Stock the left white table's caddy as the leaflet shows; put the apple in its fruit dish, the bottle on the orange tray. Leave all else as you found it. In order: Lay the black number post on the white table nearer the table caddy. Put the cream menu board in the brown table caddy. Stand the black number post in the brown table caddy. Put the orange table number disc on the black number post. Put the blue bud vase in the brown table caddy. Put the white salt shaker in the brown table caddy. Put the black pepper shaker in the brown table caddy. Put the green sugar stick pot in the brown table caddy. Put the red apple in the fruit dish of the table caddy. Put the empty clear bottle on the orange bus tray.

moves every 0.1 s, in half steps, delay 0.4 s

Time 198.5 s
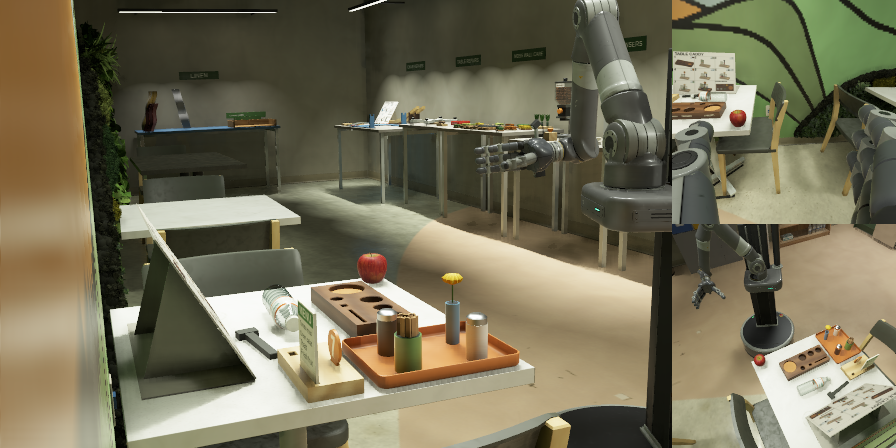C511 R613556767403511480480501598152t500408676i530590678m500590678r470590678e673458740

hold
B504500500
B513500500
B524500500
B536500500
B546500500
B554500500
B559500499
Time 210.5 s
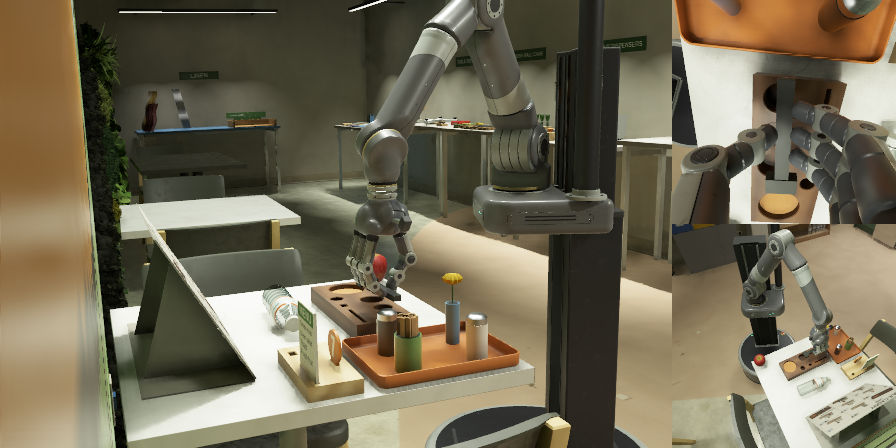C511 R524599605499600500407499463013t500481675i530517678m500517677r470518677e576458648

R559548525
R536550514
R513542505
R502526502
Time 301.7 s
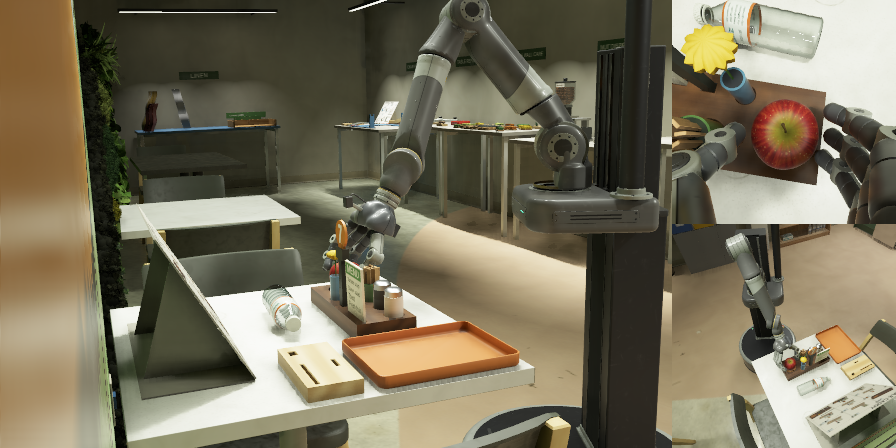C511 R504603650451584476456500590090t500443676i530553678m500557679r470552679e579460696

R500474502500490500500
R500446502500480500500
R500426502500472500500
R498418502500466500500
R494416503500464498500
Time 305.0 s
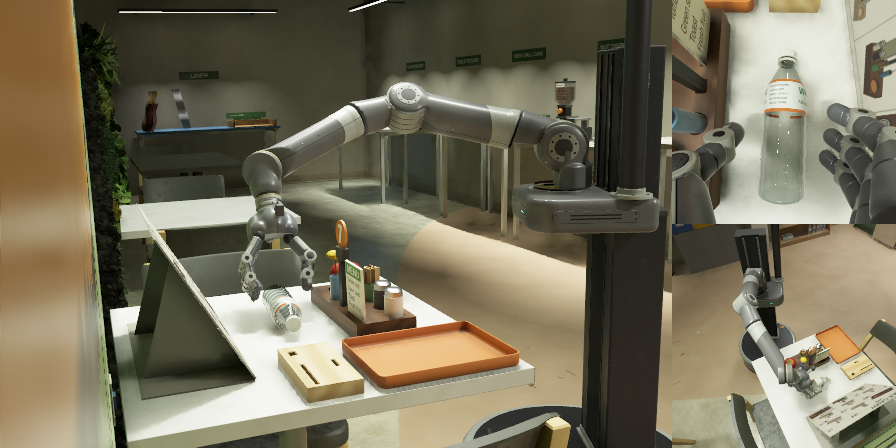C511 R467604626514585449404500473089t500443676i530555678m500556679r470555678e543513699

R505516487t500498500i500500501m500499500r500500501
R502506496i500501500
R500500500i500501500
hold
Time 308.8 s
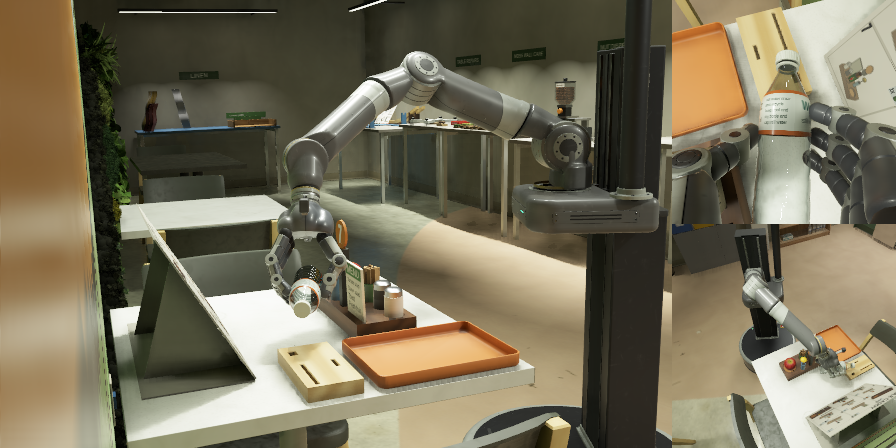C511 R484594582498585447400500504052t500462675i530534678m500537678r470535678e549495682

R568480444500526500500
R586486476500524500500
R597494503500522502500
R599498516500522502500
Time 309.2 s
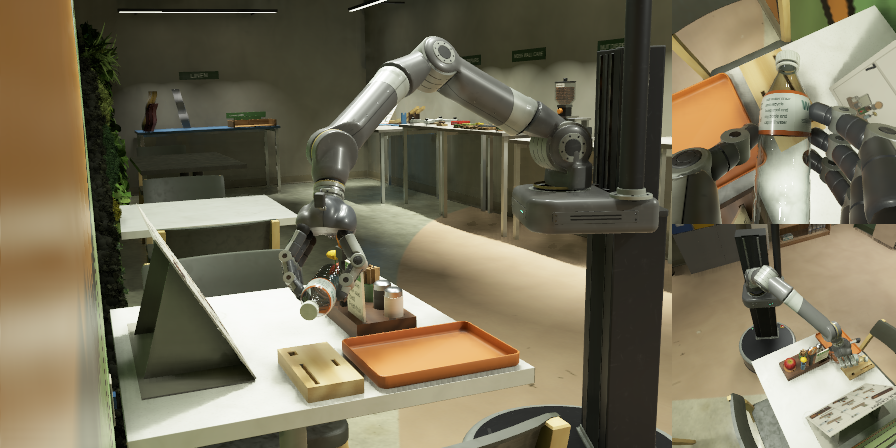C511 R492588562489585448402500520052t500462675i530534677m500537678r470535678e556487667

R599500520500522500500
R597502523502522500500
R587510520502522500500
R564528513502520500500
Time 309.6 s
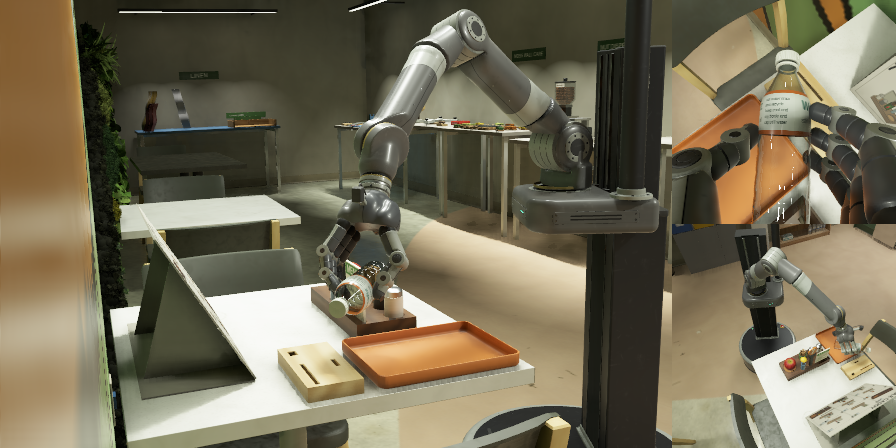C511 R510585555480585451408500538052t500462675i530534677m500537678r470535678e571473657

R545542509502518500500
R533552506500518500500
R521568504500518500500
R508576501502518500500
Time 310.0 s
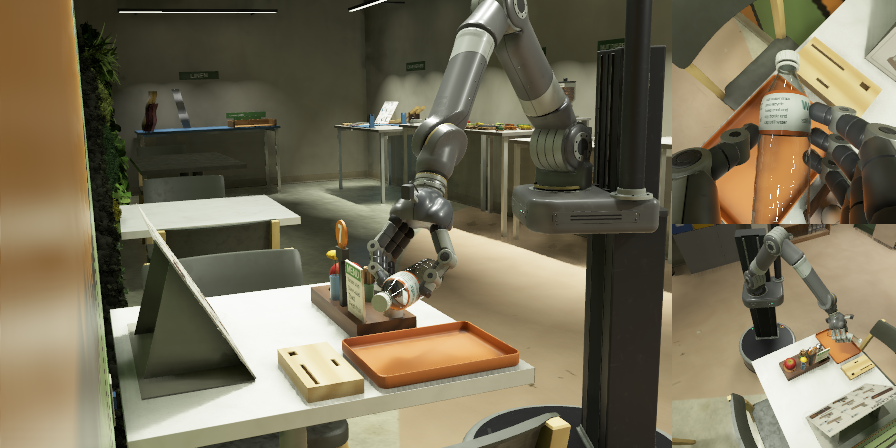C511 R532586560471584455416500554052t500462675i530534677m500537678r470535678e592460651

R502566500502514500500
R502548500500510502500
R500534502500508502500
R500524500500506500500
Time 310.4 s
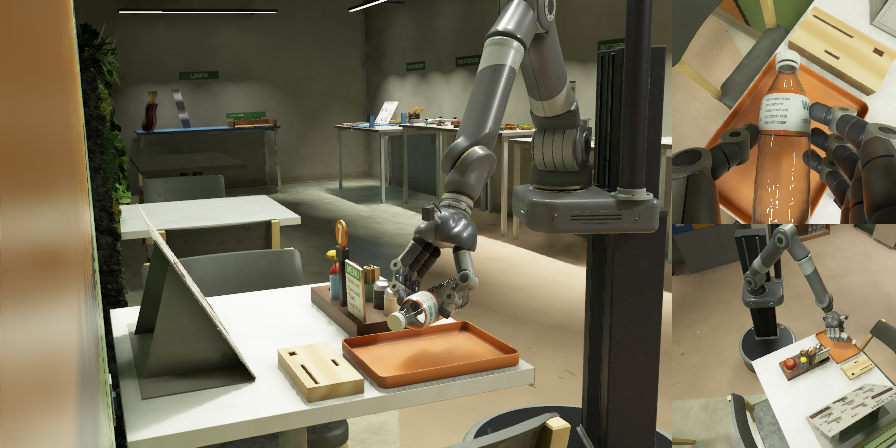C511 R539601562465585460425501566052t500462675i530534677m500537678r470535678e603465634

hold
hold
hold
hold
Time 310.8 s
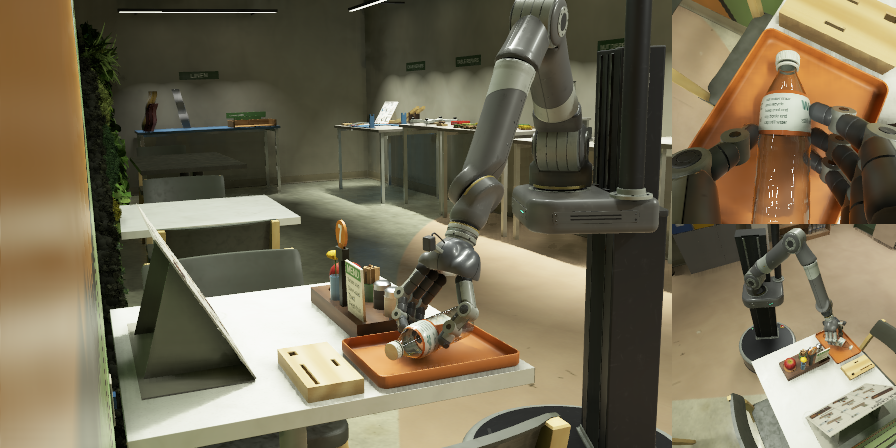C511 R539611561462585463430500572052t500462675i530534677m500537678r470535678e605471626

Rt500506499i500497500m500495500r500497500
Rt500501500i500499500m500499500r500499500
R500500500t500499500i500501500m500501500r500501500
Rt500498500i500503500m500502500r500502500
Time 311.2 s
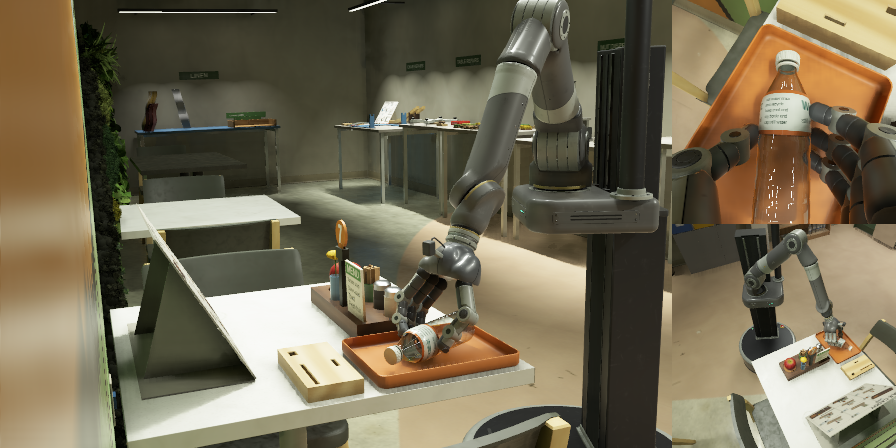C511 R539612561462585463431500572052t500462675i530534677m500537678r470535678e605471626

Rt500497500i500504500m500503500r500504500
Rt500494500i500507500m500506500r500507500
Rt500485500i500515500m500514500r500515500
Rt500479500i500522500m500521500r500521500
Rt500474500i500526500m500525500r500526500
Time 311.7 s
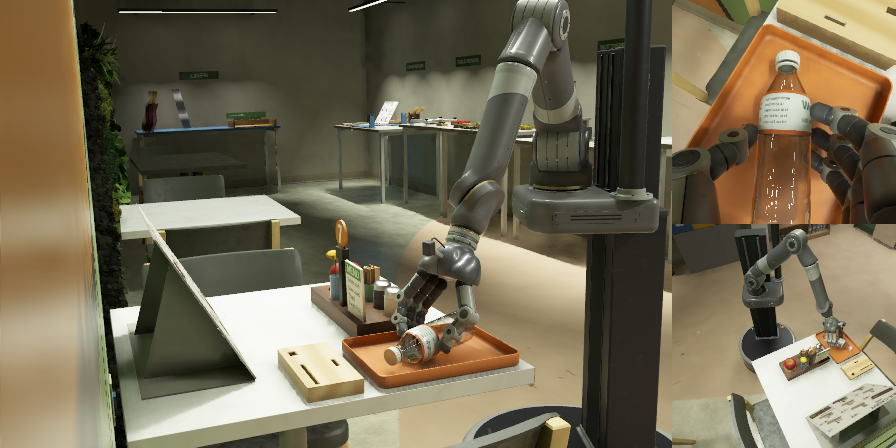C511 R539612561462585463431500572056t500460676i530536678m500540678r470537678e605471626

Rt500476500i500523500m500522500r500523500
Rt500484500i500515500r500515500
hold
hold
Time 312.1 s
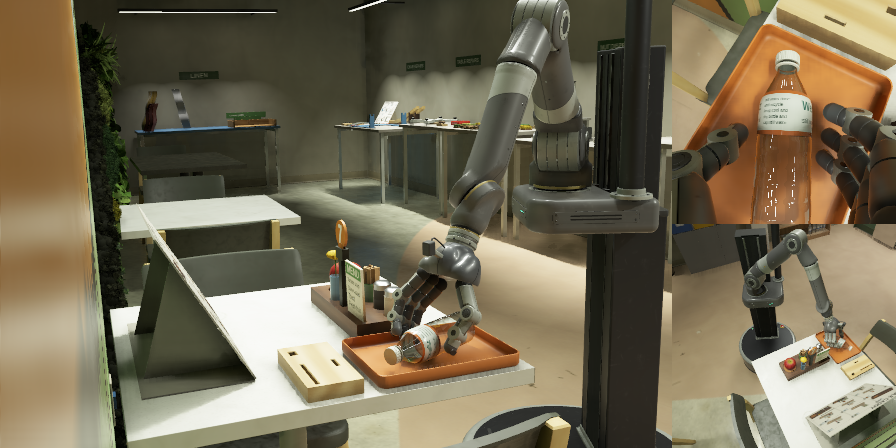C511 R539612561462585463431500572090t500444676i530555678m500557679r470555678e605471626

Rt500498500
hold
hold
hold
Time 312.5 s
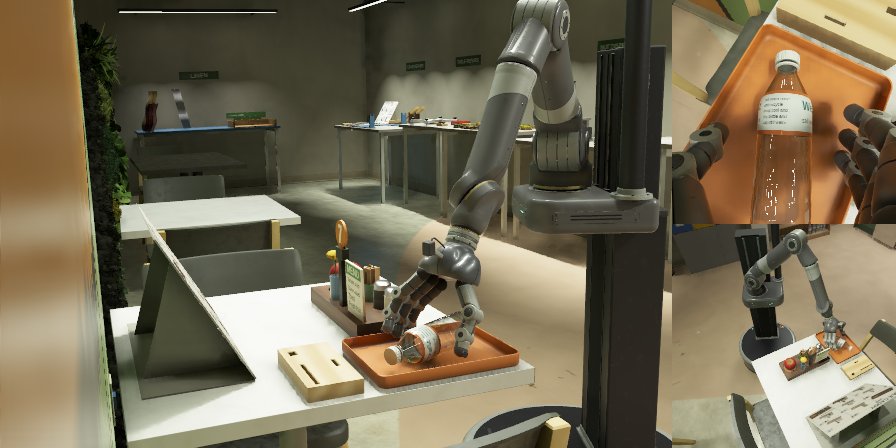C511 R539612561462585463431500572126t500425676i530574678m500574679r470574678e605471626

hold
R505494505
R516478516
R525460525498500502500
R530444533496500504500
R531434539495500507500e557450542
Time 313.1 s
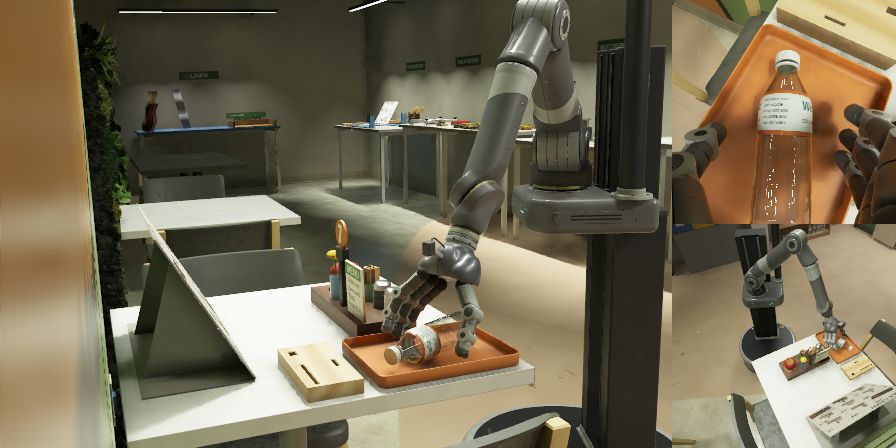C511 R539612561462585463431500572128t500423676i530574678m500574679r470574678e605471626

R529428541493500509500
R527428539491500509500
R525432537491500509500
R522438534493500509500
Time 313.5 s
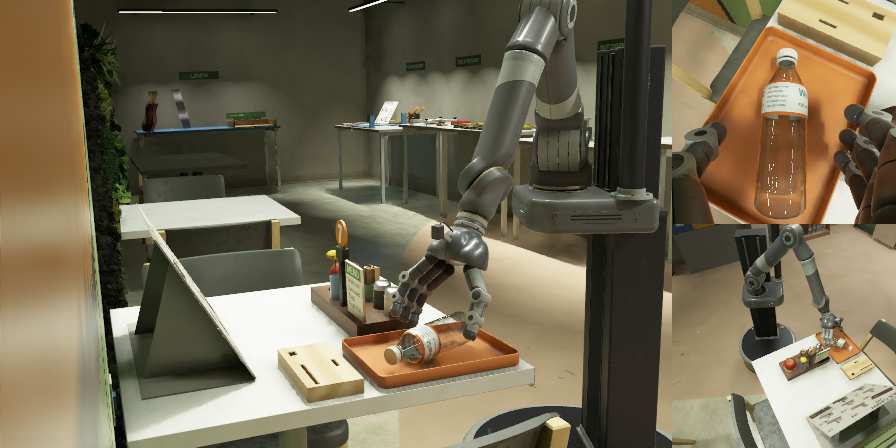C511 R545601568460583461431500572128t500423676i530574678m500574679r470574678e614461634

R519450526493502507500
R512466519495502505500
hold
R500498502
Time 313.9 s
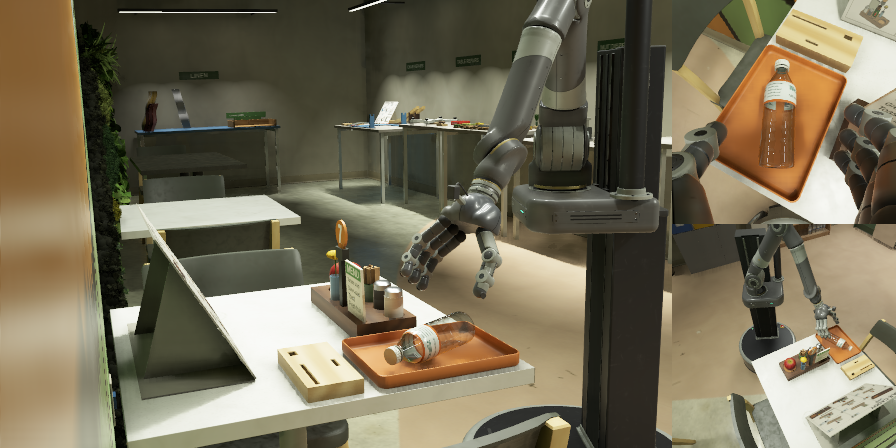C511 R550587575455578456431500572128t500423676i530574678m500574679r470574678e624453644

hold
hold
hold
hold
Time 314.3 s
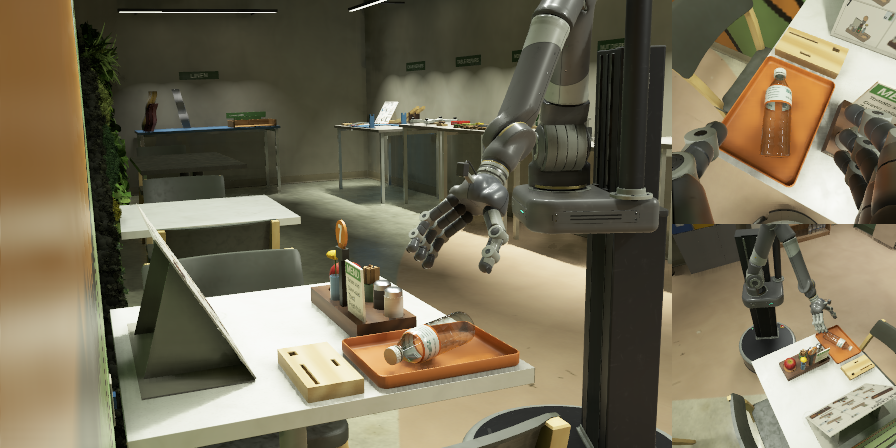C511 R553579580452574454431501572128t500423676i530574678m500574679r470574678e629449652

hold
hold
hold
hold
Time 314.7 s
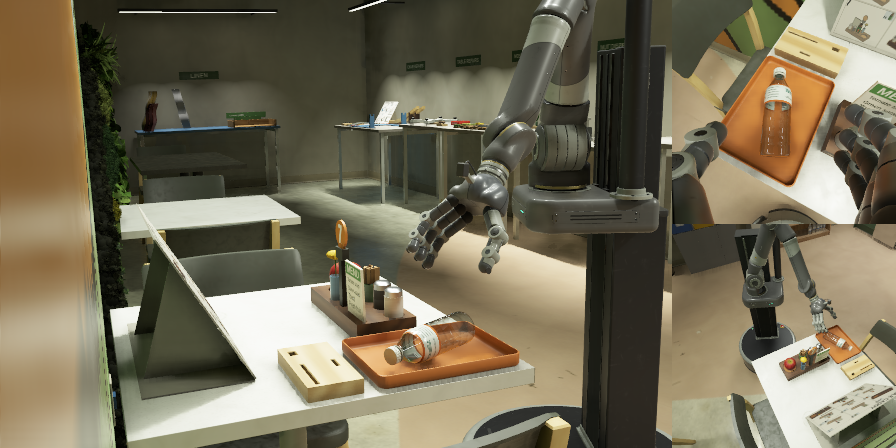C511 R553579580452574454431501573128t500423676i530574678m500574679r470574678e630449652

hold
hold
hold
hold
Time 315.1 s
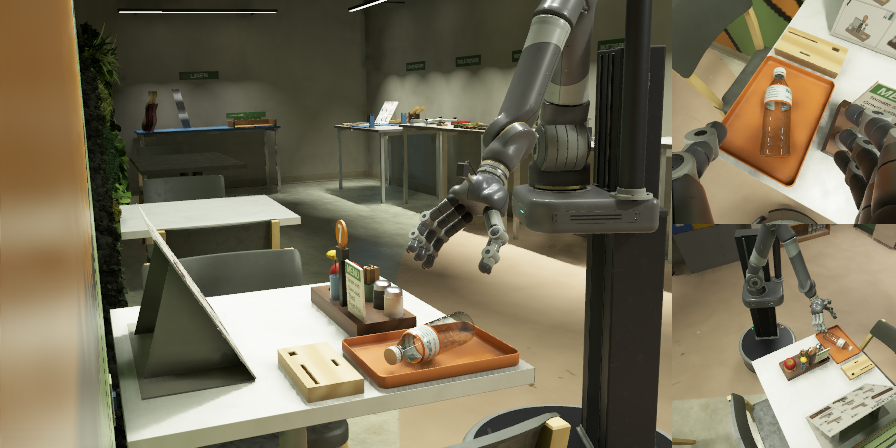C511 R553579580452574454431500573128t500423676i530574678m500574679r470574678e630449652

done
